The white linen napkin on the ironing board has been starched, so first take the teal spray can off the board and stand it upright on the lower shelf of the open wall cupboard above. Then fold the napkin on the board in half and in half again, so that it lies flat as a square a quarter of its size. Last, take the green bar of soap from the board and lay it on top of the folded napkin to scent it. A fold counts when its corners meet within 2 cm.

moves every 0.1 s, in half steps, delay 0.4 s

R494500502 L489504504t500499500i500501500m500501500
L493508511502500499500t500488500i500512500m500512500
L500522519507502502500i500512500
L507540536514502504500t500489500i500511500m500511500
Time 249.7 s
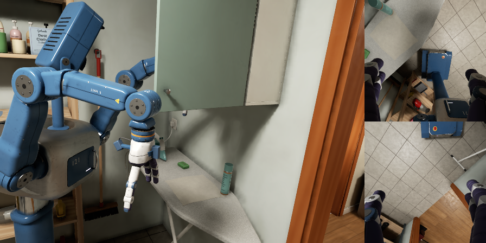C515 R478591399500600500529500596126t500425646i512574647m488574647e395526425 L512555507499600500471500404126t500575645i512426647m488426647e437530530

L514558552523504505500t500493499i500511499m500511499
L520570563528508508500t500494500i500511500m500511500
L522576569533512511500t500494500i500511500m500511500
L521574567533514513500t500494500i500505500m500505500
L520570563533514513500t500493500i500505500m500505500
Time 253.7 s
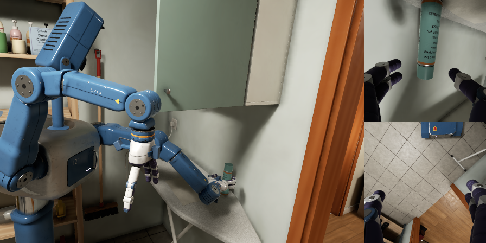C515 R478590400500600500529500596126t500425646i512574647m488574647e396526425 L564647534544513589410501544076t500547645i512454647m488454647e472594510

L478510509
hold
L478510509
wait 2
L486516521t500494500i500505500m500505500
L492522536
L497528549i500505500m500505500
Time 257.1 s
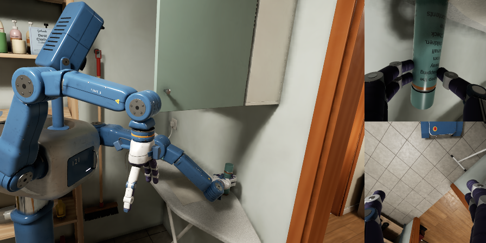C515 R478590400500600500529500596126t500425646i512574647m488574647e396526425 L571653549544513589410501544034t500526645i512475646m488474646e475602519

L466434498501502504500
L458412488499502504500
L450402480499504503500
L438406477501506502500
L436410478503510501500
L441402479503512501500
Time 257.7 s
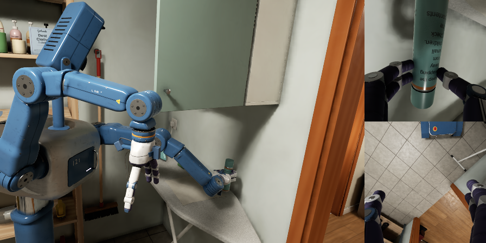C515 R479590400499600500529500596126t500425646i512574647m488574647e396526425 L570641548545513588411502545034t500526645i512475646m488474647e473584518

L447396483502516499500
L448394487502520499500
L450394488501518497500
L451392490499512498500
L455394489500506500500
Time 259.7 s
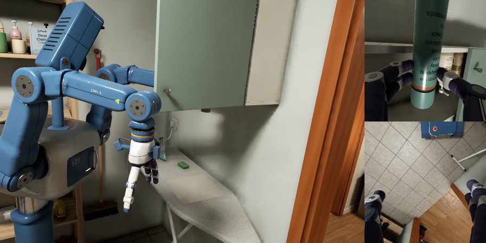C515 R478590400500600500529500596126t500425646i512574647m488574647e396526425 L532530535552514584415501552034t500526645i512475646m488474647e422527518

hold
hold
hold
hold
L497484503
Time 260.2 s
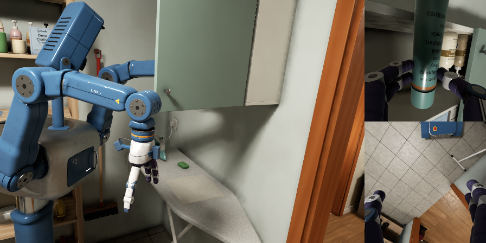C515 R478590400500600500529500596126t500425646i512574647m488574647e396526425 L533520536553514584416500553034t500526645i512475646m488474647e422526519

L499464504500504500500
L509446508500506500500
L516436512499510498500
L526444515499512498500
L535460516502512499500
L541480518502512499500
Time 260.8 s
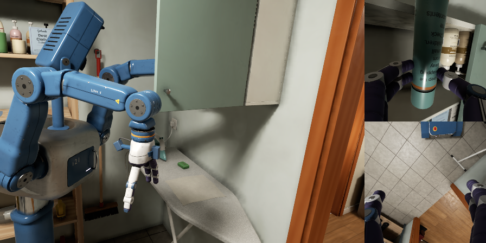C515 R478590399500600500529500596126t500425646i512574647m488574647e396526425 L534516536554514583416500555034t500526645i512475646m488474647e425527520

L542496520501512497500
L543508522501514497500
L541516523502512499500
L537522524502512499500
L532528523501512497500
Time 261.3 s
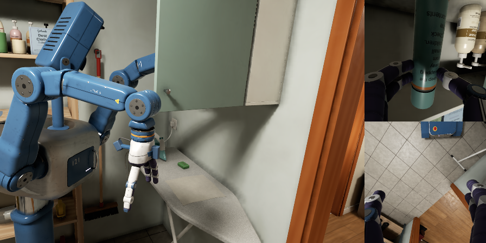C515 R478590400500600500529500596126t500425646i512574647m488574647e396526425 L545505540562514577422501563034t500526645i512475646m488474647e436531523

L520530517
L506526511500504500500
L494518506500504500500
hold
hold
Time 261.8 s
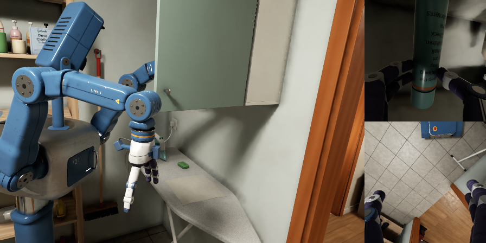C515 R478590400500600500529500596126t500425646i512574647m488574647e396526425 L558509545570513570429501570034t500526645i512475646m488474647e442534528

hold
L490504501
L490508501
L489512504
L489512504
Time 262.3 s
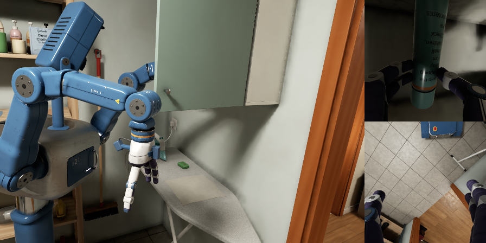C515 R478590400500600500529500596126t500425646i512574647m488574647e396526425 L559512545571513569430501572034t500526645i512475646m488474647e441533529

L489512504
L490512503
L490512503
R494500502 L490502503
hold
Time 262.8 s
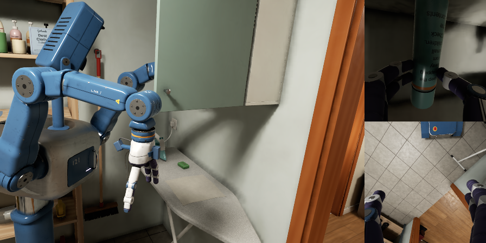C515 R478590400500600500529500596126t500425646i512574647m488574647e396526425 L560514545571513569430501572034t500526645i512475646m488474647e439532529

hold
hold
hold
hold
Lt500487497i500510498m500512497
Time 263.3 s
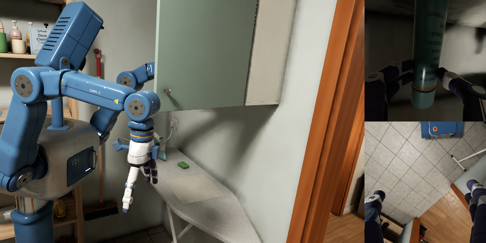C515 R478591400500600500529500596126t500425646i512574647m488574647e395526425 L559514545571513569430501572034t500526645i512475646m488474647e439532529

Lt500495499i500504499m500505499
Lt500501500i500499500m500499500
Lt500503500i500497500m500497500
Lt500504500i500495500m500495500
Lt500513500i500486500m500487500
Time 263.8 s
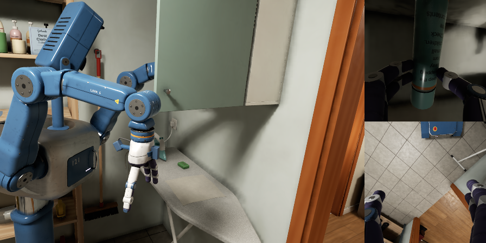C515 R478590400500600500529500596126t500425646i512574647m488574647e395526425 L559514545571513569430501572035t500526645i512475647m488474647e439532529

Li500488500m500489500
Lt500508500m500493500
Li500497500
hold
hold
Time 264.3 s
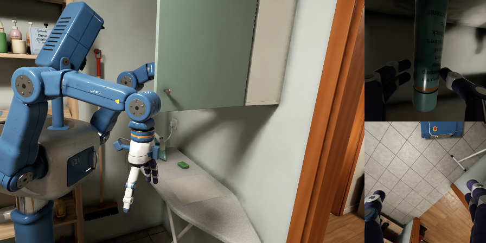C515 R478590400500600500529500596126t500425646i512574647m488574647e395526425 L560514545571513569430501572057t500537646i512464647m488463647e439532529

hold
L478500490t500501500i500499500m500499500
L463496474500498500500
L437488461500494500500
L419486454500490500500t500501500
L410500459500480500500m500499500
L414526473498472501500t500496500i500504500m500504500
